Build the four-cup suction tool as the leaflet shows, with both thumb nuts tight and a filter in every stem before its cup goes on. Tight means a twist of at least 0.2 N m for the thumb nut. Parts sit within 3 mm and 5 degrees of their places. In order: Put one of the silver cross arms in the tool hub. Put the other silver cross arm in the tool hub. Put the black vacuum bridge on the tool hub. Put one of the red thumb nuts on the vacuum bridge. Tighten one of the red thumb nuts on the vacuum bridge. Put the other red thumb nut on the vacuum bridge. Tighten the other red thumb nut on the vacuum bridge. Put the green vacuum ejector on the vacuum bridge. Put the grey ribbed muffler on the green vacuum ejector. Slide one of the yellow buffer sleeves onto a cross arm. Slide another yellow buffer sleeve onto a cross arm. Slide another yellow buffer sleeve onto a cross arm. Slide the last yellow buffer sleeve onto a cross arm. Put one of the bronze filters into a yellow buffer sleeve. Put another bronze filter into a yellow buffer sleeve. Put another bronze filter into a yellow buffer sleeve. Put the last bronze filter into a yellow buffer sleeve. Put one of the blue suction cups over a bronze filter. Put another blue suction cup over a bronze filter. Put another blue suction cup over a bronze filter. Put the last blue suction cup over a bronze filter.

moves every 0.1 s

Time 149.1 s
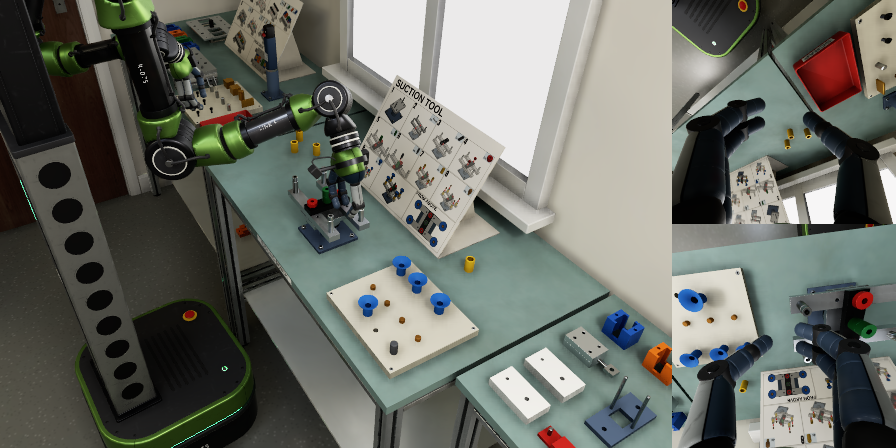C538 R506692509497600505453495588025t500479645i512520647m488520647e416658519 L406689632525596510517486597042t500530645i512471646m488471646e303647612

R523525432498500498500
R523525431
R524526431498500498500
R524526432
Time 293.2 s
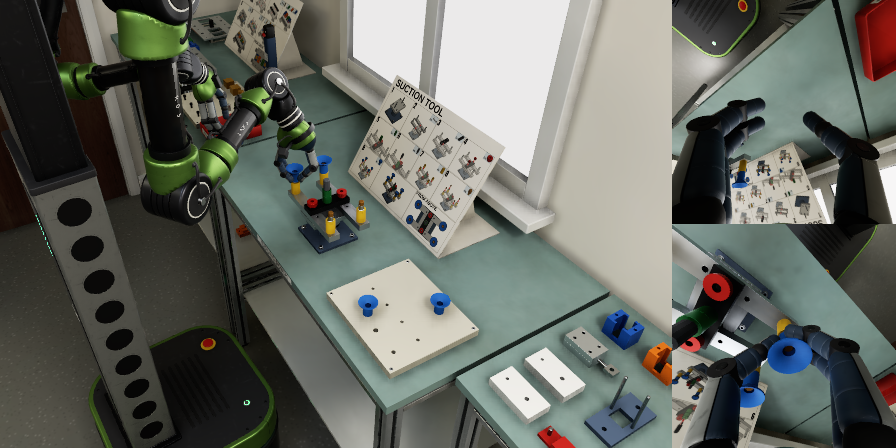C538 R476700554494600506404493528007t500489644i512509645m488516646e426658479 L426689601525596510517486598042t500530645i512471646m488471646e324647581

R499510499t500520490i500492497m500474488
R499508499t500521490i500491497
R500500500500500500500t500521490i500491496m500473487
hold
hold
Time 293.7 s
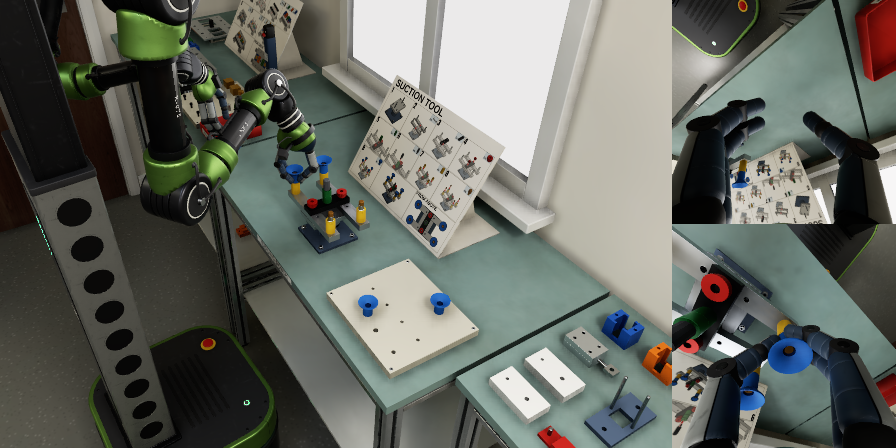C538 R476701554494600506404493528006t500489644i512508644m488516646e426658479 L426689601525596510517486598042t500530645i512471646m488471646e324647581

hold
hold
hold
R499501499
hold
hold
R500500500
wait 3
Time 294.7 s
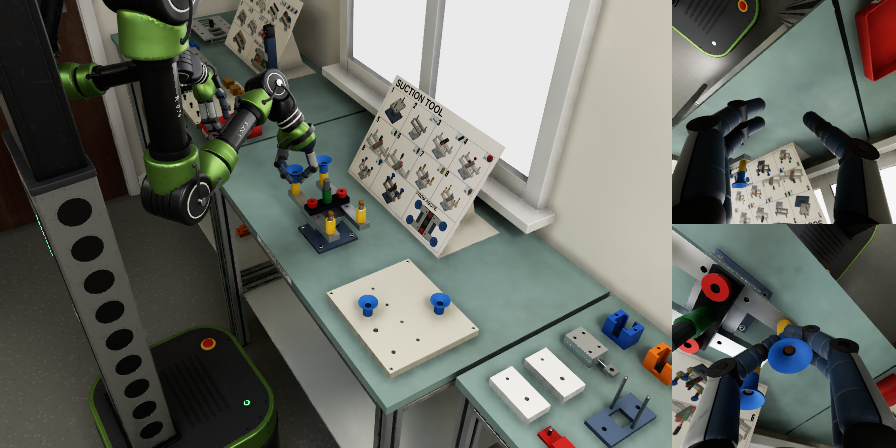C538 R476701554494600506404493528007t500488644i512509645m488517646e426658479 L426689601525596510517486598042t500530645i512471646m488471646e324647581

hold
Rt500520490i500492497
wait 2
Rt500519491i500493497m500474487
Rt500510496i500496499m500487495
R499502499t500499500i500501500m500500501
Rt500498500i500502500m500501500
Rt500497500i500503500m500502500
Rt500497500i500504500m500503499
Rt500490501i500512501m500509500
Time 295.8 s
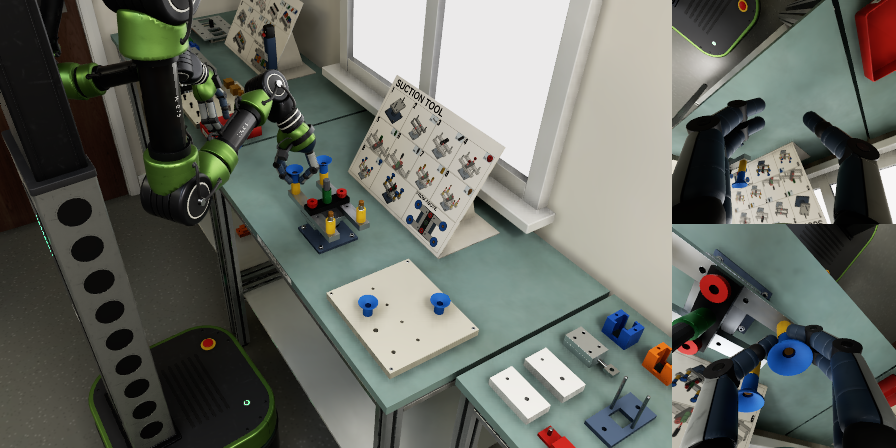C538 R476701554494600506404493528014t500485644i512512645m488520646e426658479 L426689601525596510517486598042t500530645i512471646m488471646e324647581

Rt500480501i500521501m500517500
Ri500520502m500514501
Rm500508500
hold
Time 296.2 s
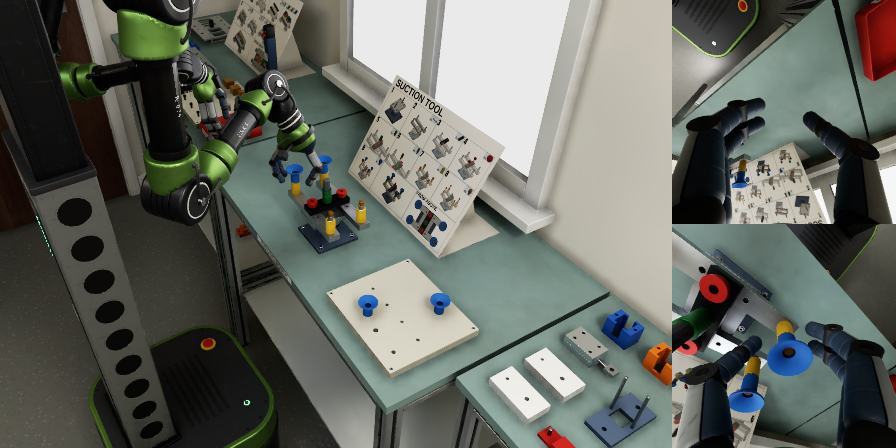C538 R476701554494600506404493528050t500466645i512532647m488534647e426658479 L426689601525596510517486598042t500530645i512471646m488471646e324647581

hold
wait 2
R499486500
R499470500
R499451498503503498500
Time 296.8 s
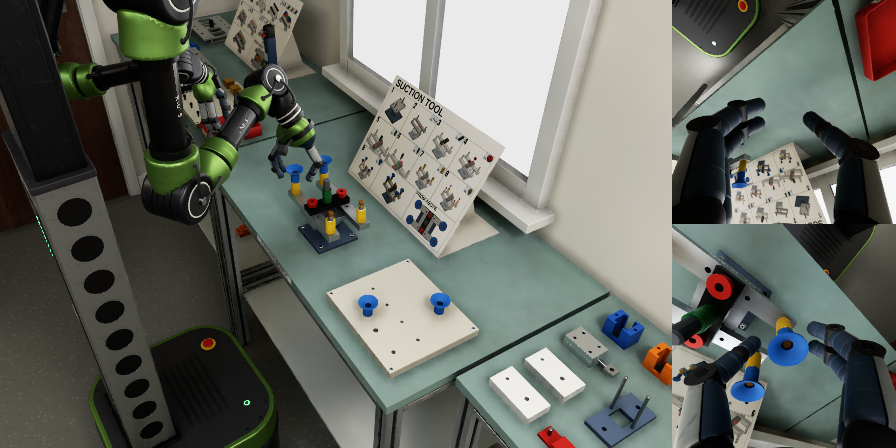C538 R476696554494600506404493528051t500465645i512533647m488534647e426658479 L426689601525596510517486598042t500530645i512471646m488471646e324647581

R500441494506507496500
R505439482507511495500
R512446468505515496500
R521466452501518497500
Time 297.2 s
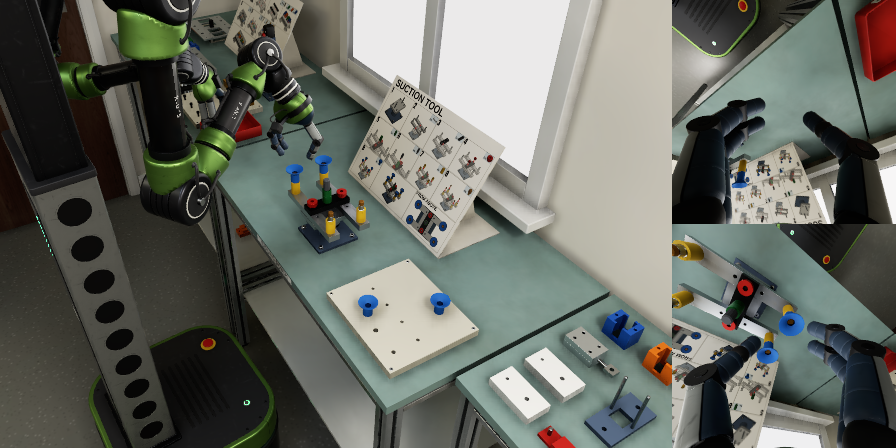C538 R478678549500599513408495539051t500465645i512533647m488534647e426658479 L426689601525596510517486598042t500530645i512471646m488471646e324647581

R527487442498521499500
R532504438496522501500
R534513437495524502500
R534518437494525504500
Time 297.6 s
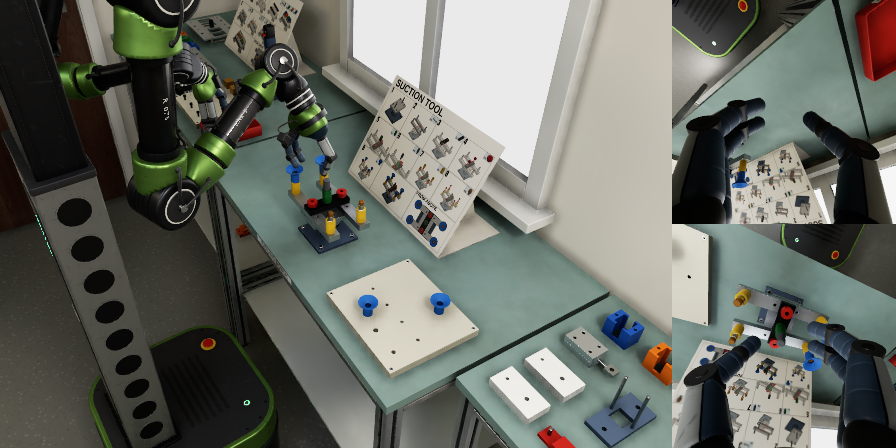C538 R487678529502600510420496560051t500465645i512533647m488534647e421657476 L426689601525596510517486598042t500530645i512471646m488471646e324647581

R533522436493525505500
R532522435493526505500
R532521434494526504500
R533519433495526503500
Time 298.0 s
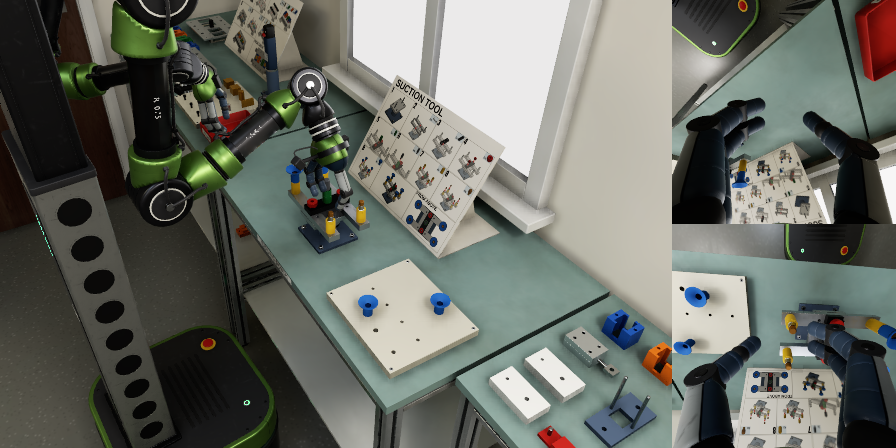C538 R497685509498600504440496580051t500465645i512533647m488534647e418657480 L426689601525596510517486598042t500530645i512471646m488471646e324647581

R534519431496526501500
R534520431497525500500
R534523431497525499500
R533528435497524499500
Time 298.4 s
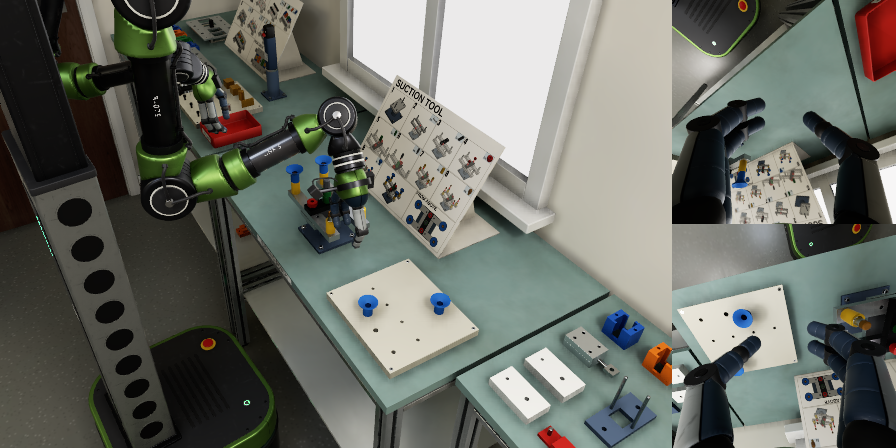C538 R508691487497600502465497593051t500465645i512533647m488534647e421658486 L426689601525596510517486598042t500530645i512471646m488471646e324647581

R531535441497523498500
R525547452497521498500
R519556463498518498500
R510556477498515499500
